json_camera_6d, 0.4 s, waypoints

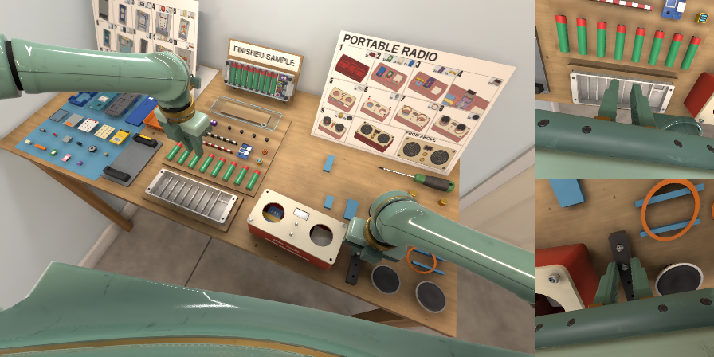R 219 175 606, -1 52 85, 92 33 -19, 19. L -182 -74 632, 0 52 85, 89 40 -24, 18. Base. Camera 638, 0 -53 -85
{"right": {"position": [0.219, 0.175, 0.606], "rotation": [0.382, -0.788, 0.483, 0.924, 0.329, -0.195], "gripper": 0.019}, "left": {"position": [-0.182, -0.074, 0.632], "rotation": [0.463, -0.755, 0.464, 0.886, 0.396, -0.240], "gripper": 0.018}, "base": [0.000, 0.000, 0.000]}

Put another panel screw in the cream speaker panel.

{"right": {"position": [0.219, 0.174, 0.604], "rotation": [0.383, -0.787, 0.483, 0.924, 0.330, -0.194], "gripper": 0.000}, "left": {"position": [-0.182, -0.074, 0.632], "rotation": [0.463, -0.755, 0.464, 0.886, 0.396, -0.240], "gripper": 0.018}, "base": [0.000, 0.000, 0.000]}
